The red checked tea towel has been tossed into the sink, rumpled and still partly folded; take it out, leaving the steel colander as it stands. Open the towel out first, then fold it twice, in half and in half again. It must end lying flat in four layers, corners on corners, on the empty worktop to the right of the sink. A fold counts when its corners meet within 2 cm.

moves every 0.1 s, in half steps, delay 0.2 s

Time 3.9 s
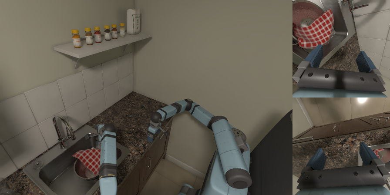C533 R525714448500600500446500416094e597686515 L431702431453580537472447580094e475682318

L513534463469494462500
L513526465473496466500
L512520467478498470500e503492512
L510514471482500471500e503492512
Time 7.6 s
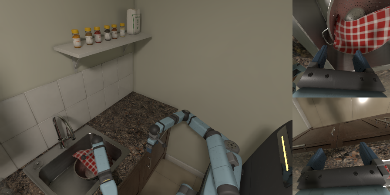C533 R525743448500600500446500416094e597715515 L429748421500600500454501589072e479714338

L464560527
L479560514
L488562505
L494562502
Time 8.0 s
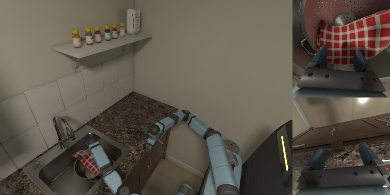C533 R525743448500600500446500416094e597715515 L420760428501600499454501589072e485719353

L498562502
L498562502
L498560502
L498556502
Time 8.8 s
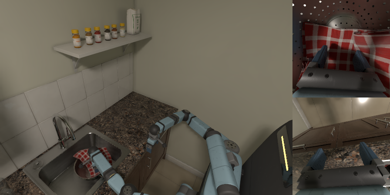C533 R525743448500600500446500416094e597715515 L418785429500600500454500589072e488731358

hold
L500502500
hold
hold
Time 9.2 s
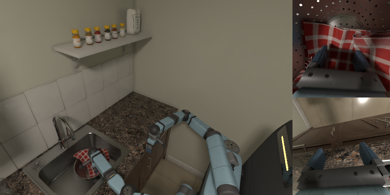C533 R525743448500600500446500416094e597715515 L418786429500600500454500589072e488731357

L500502500
L500506500
L500508500
L500510500
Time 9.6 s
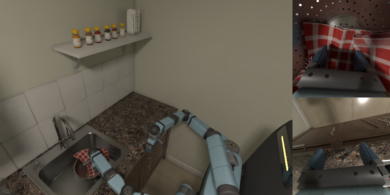C533 R525743448500600500446500416094e597715515 L418786429500600500454500589072e488732358

L500512500
L500514500
L500500500
L502498502
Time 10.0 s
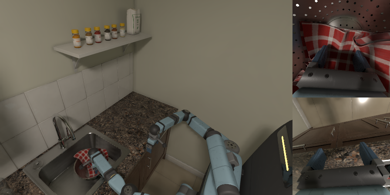C533 R525743448500600500446500416094e597715515 L418787429500600500453500589071e488732358

hold
hold
hold
hold
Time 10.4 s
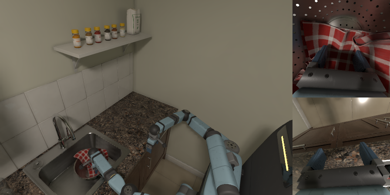C533 R525743448500600500446500416094e597715515 L418787429500600500453500589072e488732358

hold
hold
hold
hold
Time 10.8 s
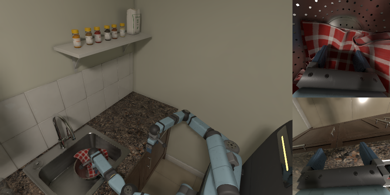C533 R525743448500600500446500416094e597715515 L418787429500600500454500589072e488732358

hold
hold
hold
hold
L502504500
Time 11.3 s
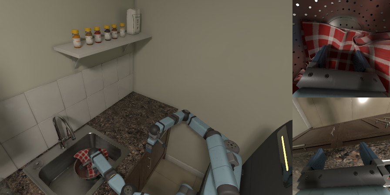C533 R525743448500600500446500416094e597715515 L418787429500600500454500589072e488732358

L502506500
L500508500500502500490
L500508500
L502510500500500498490
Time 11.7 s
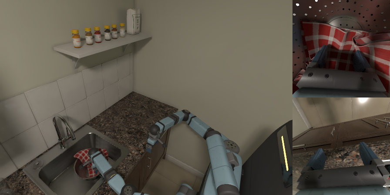C533 R525743448500600500446500416094e597715515 L418787429500600500454500589072e488732358

L500508500500500498490
L500506500500500500500
L500504500
hold
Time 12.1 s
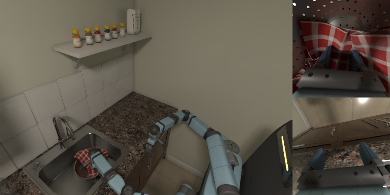C533 R525743448500600500446500416094e597715515 L418789429500600500454500589052e488733358

L500502500
L500502500500500500490
hold
L500502500
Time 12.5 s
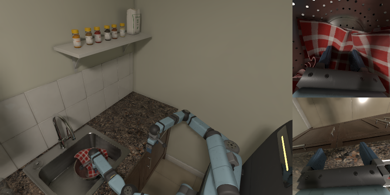C533 R525743448500600500446500416094e597715515 L418789429500600500454500589043e488733358

L500502500
hold
hold
hold
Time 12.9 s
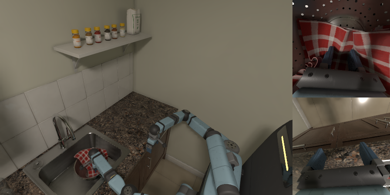C533 R525743448500600500446500416094e597715515 L418789429500600500454500589042e488733358

hold
hold
hold
hold
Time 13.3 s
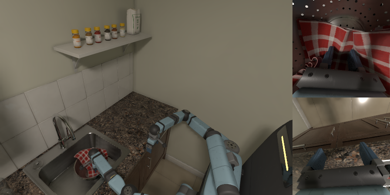C533 R525743448500600500446500416094e597715515 L418789429500600500454500589042e488733358

L498500498500502500530
L496498498500504500500
L494494496500508498500
L494490494500512498500
L494492494498512500500
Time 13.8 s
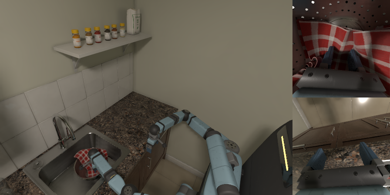C533 R525743448500600500446500416094e597715515 L418788429500600500457500590062e489733359

L494498496498512500500
L494500496500512500500
L494504496500510500500
L494506494500508500500
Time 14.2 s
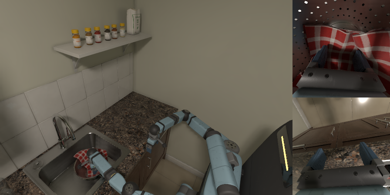C533 R525743448500600500446500416094e597715515 L416787428501600500466501594072e490732361

L498504498500506500500
hold
L500500500
hold
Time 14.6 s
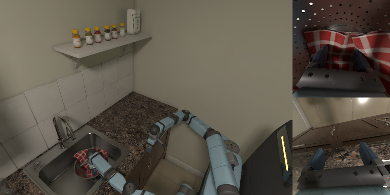C533 R525743448500600500446500416094e597715515 L415788427501600500470501595072e491732362

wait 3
L500502500
L500504500
L500508500
L500510500
L500512500
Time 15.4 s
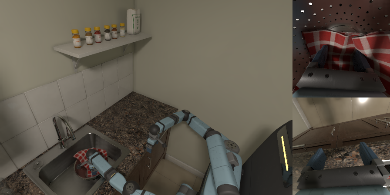C533 R525743448500600500446500416094e597715515 L415789427501600500470501595072e491732363

L500514500
L500500500
hold
hold
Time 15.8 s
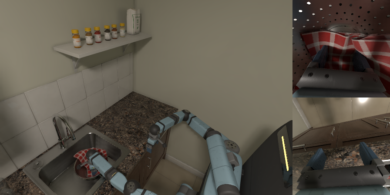C533 R525743448500600500446500416094e597715515 L415789427501600499470501595071e491732363

hold
hold
hold
hold
L500504500
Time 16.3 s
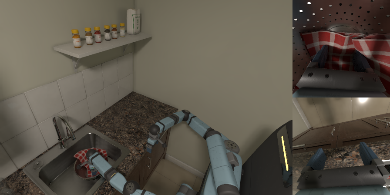C533 R525743448500600500446500416094e597715515 L415789427501600500470501595072e491732363

L500508500
L500508502
L500510500
hold
L498510500
hold
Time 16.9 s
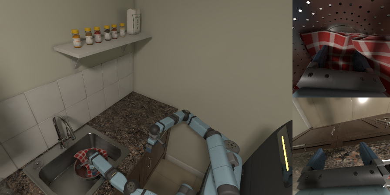C533 R525743448500600500446500416094e597715515 L415790427501600500470501595071e491733363

L500510500
L500510500
hold
hold
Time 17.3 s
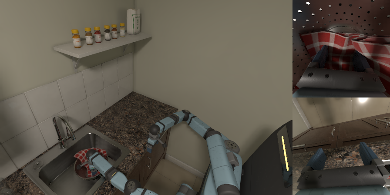C533 R525743448500600500446500416094e597715515 L415790427501600500470500595071e492732364

L500510500500502500490
hold
hold
hold
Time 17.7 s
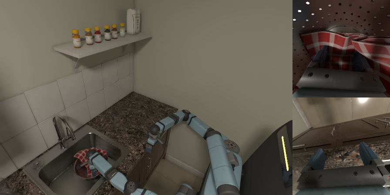C533 R525743448500600500446500416094e597715515 L415790427501600500470500596071e492733364

hold
L500508500
L500510500498500500490
hold
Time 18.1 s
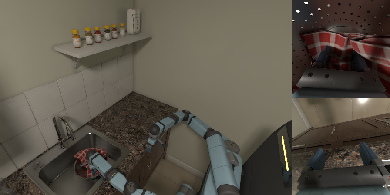C533 R525743448500600500446500416094e597715515 L415790427500600500470500596061e492733364

L500510498500500500497
hold
L500510496498500498490
L502510498498500498490
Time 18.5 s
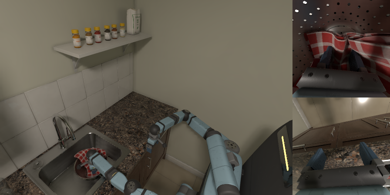C533 R525743448500600500446500416094e597715515 L415790427500600501470499596049e491733363

L502512500498500500497
hold
L502512498500500498490
L500512498500500498490
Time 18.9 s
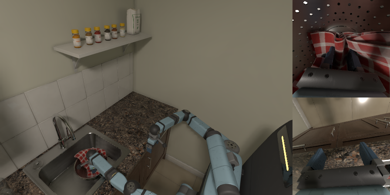C533 R525743448500600500446500416094e597715515 L415790427499600500470500596037e492733364

L500512496498500498496
hold
L500512498498500498490
L500512498500500498490
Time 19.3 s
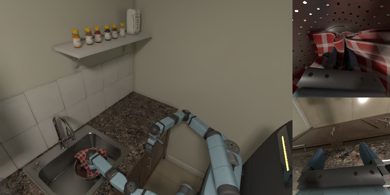C533 R525743448500600500446500416094e597715515 L415790427500600500470500596026e492733365

L502512498500500500492
hold
L502512496498500498493
L502512500498500498493
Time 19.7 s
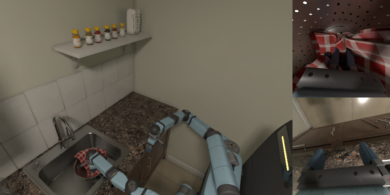C533 R525743448500600500446500416094e597715515 L415790427499600501470499595015e491733363

L502512502500500498495
L500512498500500498495
hold
hold
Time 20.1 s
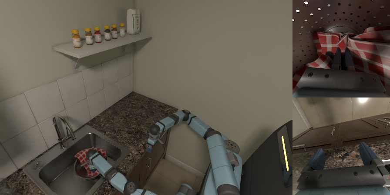C533 R525743448500600500446500416094e597715515 L415790427500600500470500595007e492733364

hold
hold
L502502500
L502490500
L504468502
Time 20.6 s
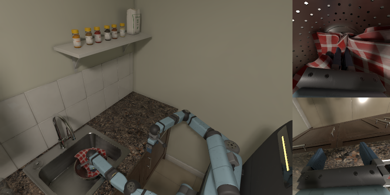C533 R525743448500600500446500416094e597715515 L415790427500600500470500595007e491733363

L506448504
L508440505
L511440509500498500500
L513438515500494500500
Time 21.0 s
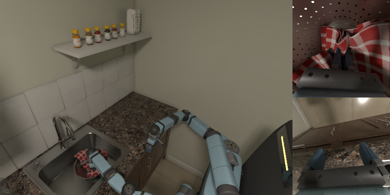C533 R525743448500600500446500416094e597715515 L416782428500600500470500595007e488729358

L517438519500492500500
L522436522500492500500
L522436522500490500500
L522436524500490500500
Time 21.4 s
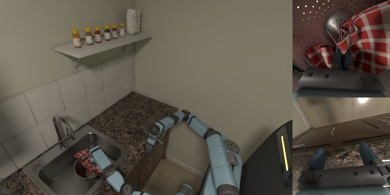C533 R525743448500600500446500416094e597715515 L419768431500600500466500594007e487723358

L522434524500490500500e509460515
L522436522500490500500e509460515
L522440520500490500500
L517452517500492500500
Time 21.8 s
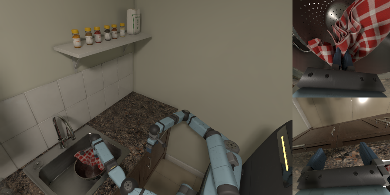C533 R525743448500600500446500416094e597715515 L424754436499600500459500591007e489715360

L511468511
L504484506500498498500
hold
hold
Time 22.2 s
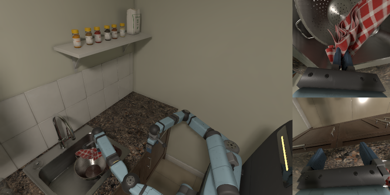C533 R525743448500600500446500416094e597715515 L427745440499600500455500589007e491711363

hold
hold
hold
hold
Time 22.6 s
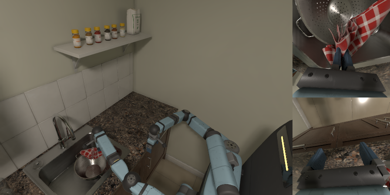C533 R525743448500600500446500416094e597715515 L427745440500600500454500589007e491711364

hold
hold
hold
hold
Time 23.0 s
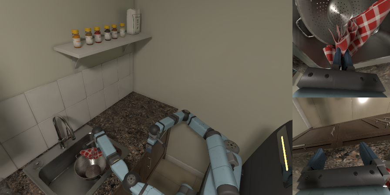C533 R525743448500600500446500416094e597715515 L427745440500600500454500589007e491711364

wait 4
L508490503
L517478511
L527464516
L536454521
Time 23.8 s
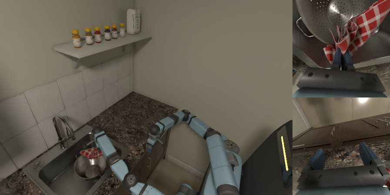C533 R525743448500600500446500416094e597715515 L429743440500600500454500589007e491710363

L538448523
L540448525
L540448525
L540448525
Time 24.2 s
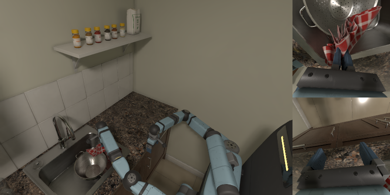C533 R525743448500600500446500416094e597715515 L436733445500600500454500589007e492706365

L540450525
L538452523
L529462518
L521474513e511480507
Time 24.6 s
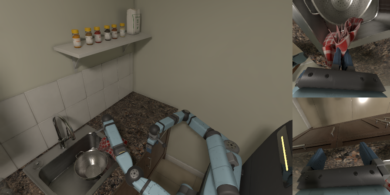C533 R525743448500600500446500416094e597715515 L445722450500600500454500589007e496700368

L508486505e504486502
Le502496500
L500502500
hold
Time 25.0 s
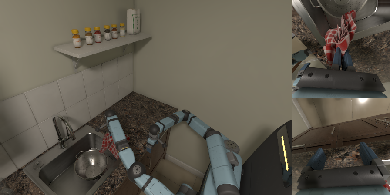C533 R525743448500600500446500416094e597715515 L449717453500600500454500589007e497698369

hold
hold
hold
hold
hold
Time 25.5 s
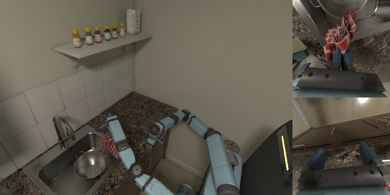C533 R525743448500600500446500416094e597715515 L449717453500600500454500589007e497698369

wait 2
R500498500 L500498500
R500492500 L500492500
R500480500e500482500 L500480500e498480496
R500470500e500468500 L502468500e496468494
R500462498e500460500 L502460500e498460496
R502456500e500456500 L500456500e500454500
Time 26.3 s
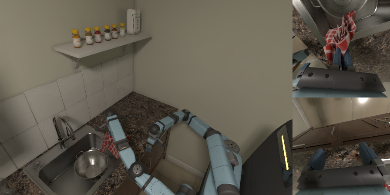C533 R525739448500600500446500416094e597711515 L448714453500600500454500589007e497693369

R500446500e500450500 L498448500e504448502
R500442500e500448500 L500442500e504448504
R500448500e500450500 L502444500e504450502
R500454500e500454500 L500452500e500454500
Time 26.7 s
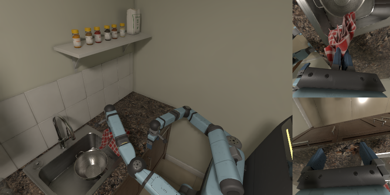C533 R525729448500600500446500416094e597700515 L448704453500600500454500589007e498683370

R500454500e500454500 L498454500e500454500
R500456500e500456500 L500456500e500454500
R500456500e500456500 L502454500e500456498
R500456500e500456500 L500456500e500456498
